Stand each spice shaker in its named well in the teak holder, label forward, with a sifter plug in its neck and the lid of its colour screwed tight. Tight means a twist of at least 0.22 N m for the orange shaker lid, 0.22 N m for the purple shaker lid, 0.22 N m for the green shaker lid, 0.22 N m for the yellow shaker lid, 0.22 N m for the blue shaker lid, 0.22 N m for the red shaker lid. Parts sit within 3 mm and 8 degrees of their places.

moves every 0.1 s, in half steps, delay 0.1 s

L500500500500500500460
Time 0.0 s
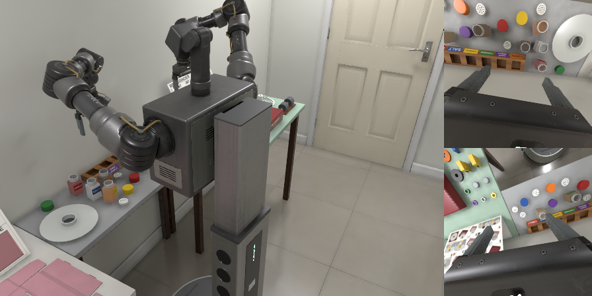C531 R457669668500600500441500419110e515578655 L369683594500600500441500419110e372607534

R504504495 L504506500500500500460
R509510488500496500500e512512509 L511516500500502500460
R520520476500490500500e523524519 L523534500500510500500e500502500
R532534461500484500500e530528522 L538552502500522500464e503500503
R543546448500478500500 L549568501500536500500e503508508
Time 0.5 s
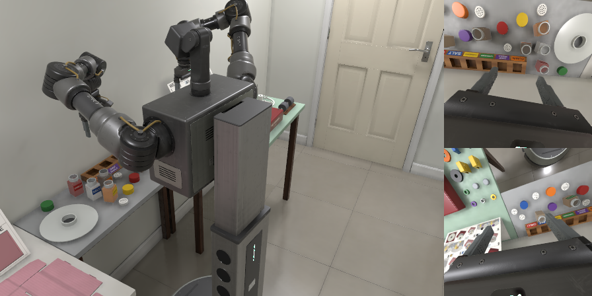C531 R460673663500600500446500416110e519582658 L373690594500600500435500424067e372608534

R549554439500472500500 L556580500500548500500
R547552439500470500500 L556580500500548500500
R543548444498474499500 L551574500500542500500
R534538455498482499500 L540560500500528500500
R522526470498488499500 L527540502501514498500
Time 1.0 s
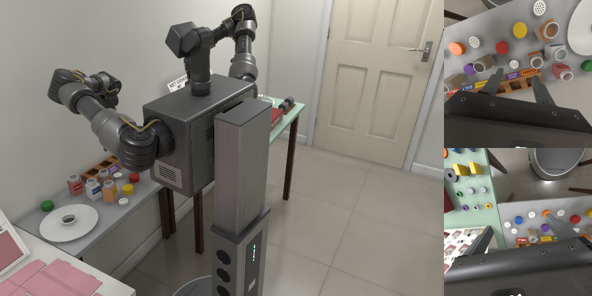C531 R472686649500600500467500406110e524587661 L387709594500600499412499453060e373617539

R513512483 L515520501501506498500
R505504493 L504508500
hold
hold
hold
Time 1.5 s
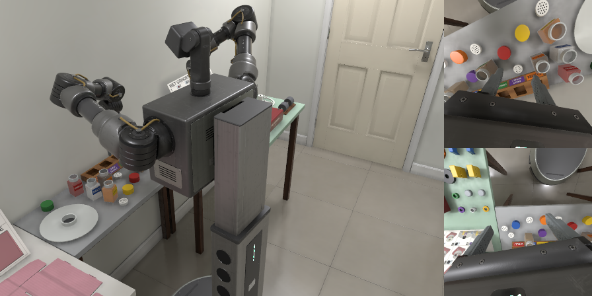C531 R473688647500600500469500405110e524588662 L388712594500600500411500455060e373619540

hold
B500500504
B500500512
B500500521
B500500528
L497500497 B500500535
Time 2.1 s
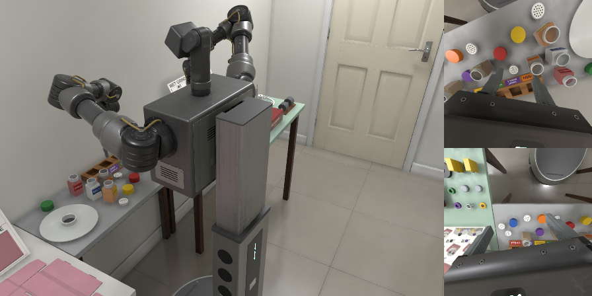C531 R466688645500600500474500403110e516588663 L384712588500600500413500450060e372619533

B500500542
R498500499 B500500549
B500500555
B500500561
R499498497 L499500497 B500500565
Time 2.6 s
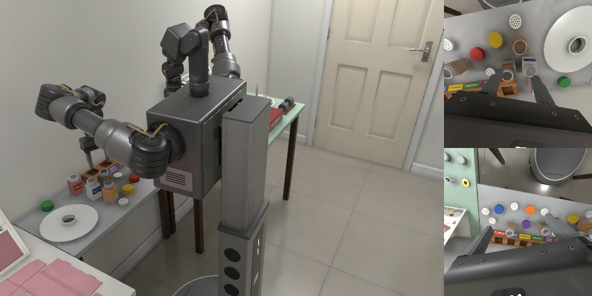C531 R442688638500600500493500400110e487588665 L373712566500600500425500434060e371619509

R499498497 B500500569
B500500574
B500500578
B500500579
L501500498 B500500582
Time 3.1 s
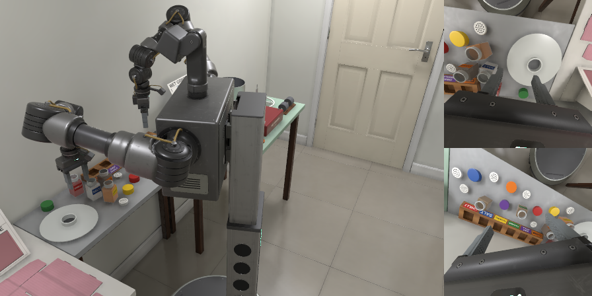C531 R409688618501600500522500402110e446588657 L364712529501600500446500416060e379619475

B500500582
B500500582
R501500498499498502500 B500500582
B500500581
B500500579
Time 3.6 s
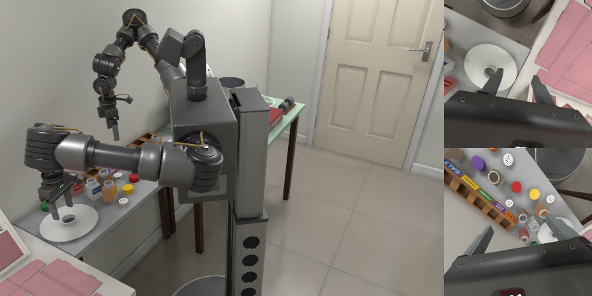C531 R382688587500600500552500414110e405588636 L366712489501600500475500403060e397619441

B500500576
R502498501 B500500572
B500500568
B500500563
B500500557
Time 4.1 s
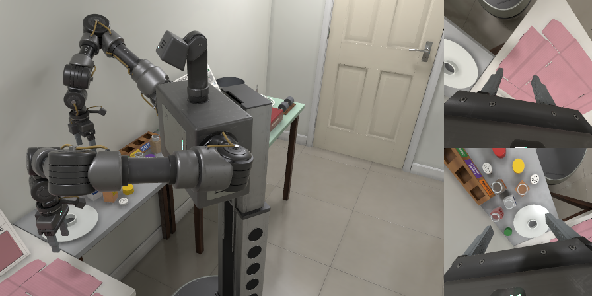C531 R368688554500600500573500432110e376588608 L379712455500600500502500400060e422619418

R502500501500502500500 B500500551
B500500546
L499498502 B500500540
R499500502 B500500531
B500500524
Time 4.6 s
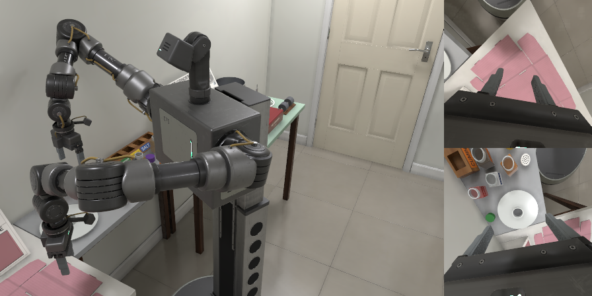C531 R364688533500600500583500444110e363588587 L391712437500600501519500402060e439619408

B500500517
R500500504 L499500504 B500500508
B497500502
B490500500
B479500500
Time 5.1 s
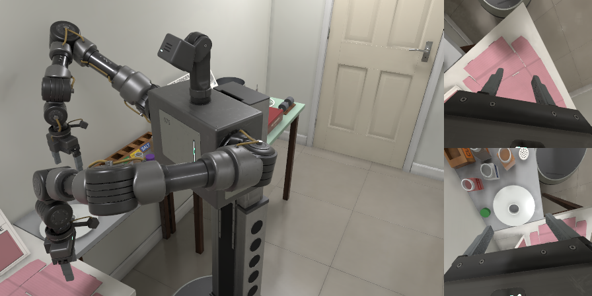C531 R364688530500600500584500446110e362588585 L394712435501600501522500402060e444619407

B467500499
B457500499
B449500499
L503498503499500502500 B443500499
L500500500 B438500500
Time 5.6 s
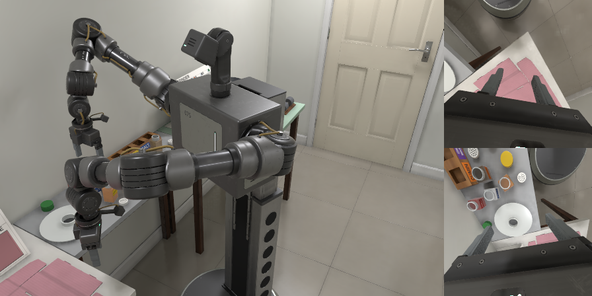C531 R383688547500600500584500446110e381588600 L413712451500600500521500402060e462619423

B435500500
B434500500
B437500499
B441500499
B446500499
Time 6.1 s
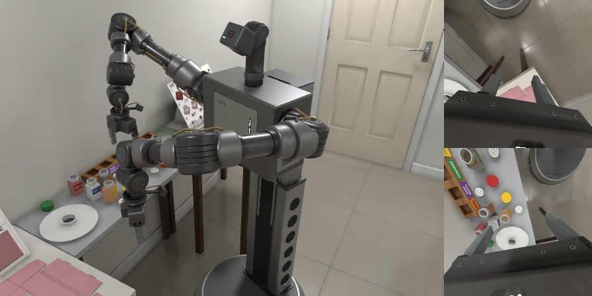C531 R411688569500600500584500446110e408588623 L440711474500600500521500402060e489619445

B454500500
R499500497 B463500500
B473500500
B485500500
B495500499
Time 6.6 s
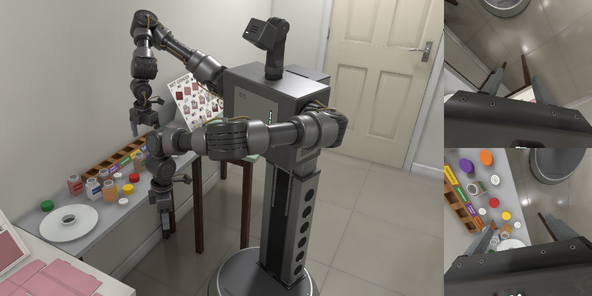C531 R425687581500600499584500446110e422588634 L454711486499600500521500402060e503619457

B500500495
B501500489
B500500482
B500500475
L502496505 B500500469
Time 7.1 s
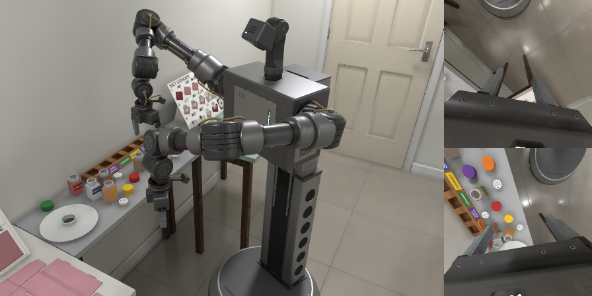C531 R425688587500600500581500442110e426588641 L450712490500600500516500401060e497619459

R499500502 B500500463
B500500457
B500500452
B500500446
R503500503 L501500503 B500500441
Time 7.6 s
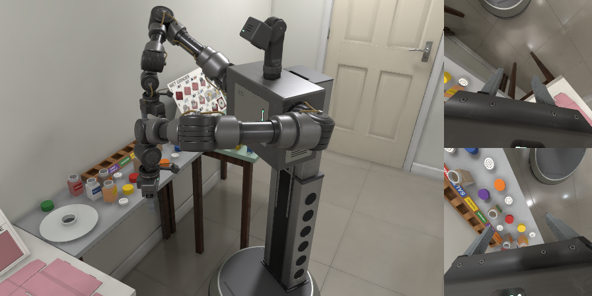C531 R430688609500600500570500429110e440588662 L438712509500600500499500400060e480619471

B500500437
L499500502 B500500433
B500500429
B500500425
B500500423
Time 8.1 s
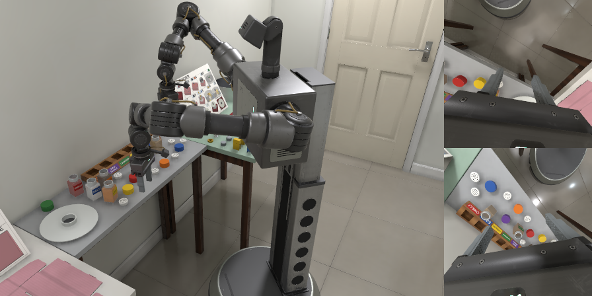C531 R445688640500600500549500413110e469588689 L427712542500600500473500404060e457619494

B500500420
R502498501 B500500418
B500500416
B500500417
B500500416
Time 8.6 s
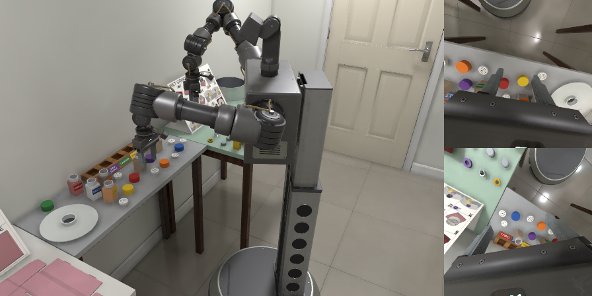C531 R473688670500600500520500402110e511588709 L425712583500600500445500417060e439619528

B500500416
B500500417
B500500418
B500500420
B500500423
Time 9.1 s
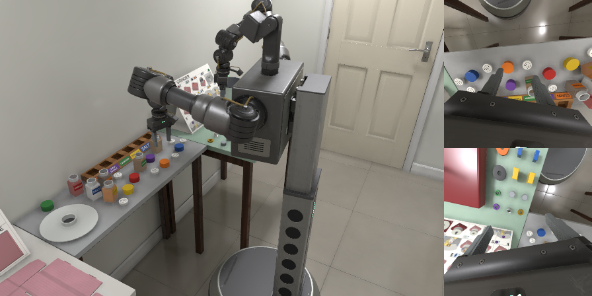C531 R509688691500600500488500401110e557588716 L437712623500600500421500438060e432619566

B500500426
B500500428
B500500431
B500500435
B500500441
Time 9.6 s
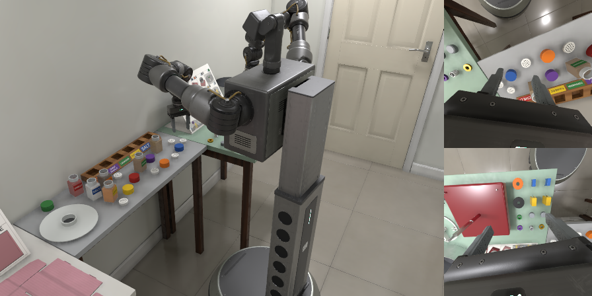C531 R544688698500600500462500407110e597588710 L455712652500600500408500461060e436619598

R498500499 B500500446
B500500452
B500500456
B500500462
L499500497 B500500468
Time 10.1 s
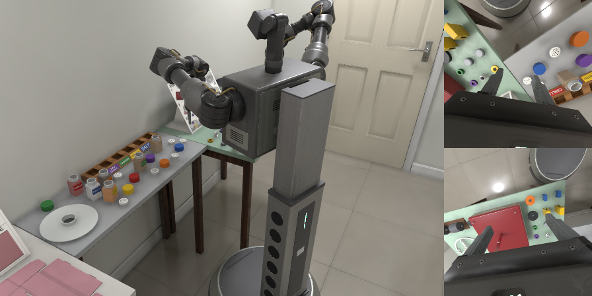C531 R567688698500600500446500416110e621588700 L472712668500600500402500479060e444619619

B500500475
R496500499 B500500481
B500500488
L496500499 B500500494
R498498499
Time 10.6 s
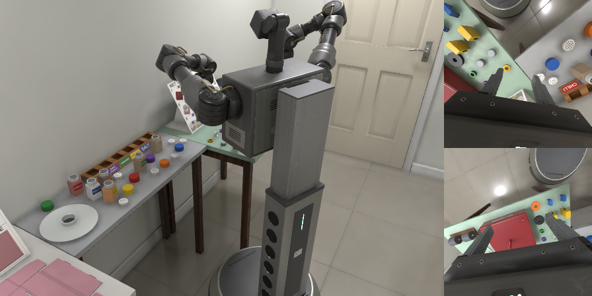C531 R576688697500600500441500419110e629588695 L479712673500600500401500485060e447619626

hold
hold
hold
L493500502
L483502506500502500500
L465520512500514500500
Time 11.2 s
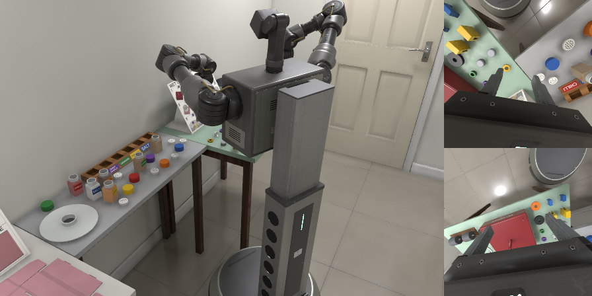C531 R575688697500600500441500419110e629588695 L478712673500600500401500485060e446619626

L449540517500530500500
L436558521500548500500
L431566523500562500500
L431570525502568501500
L432570526502570501500
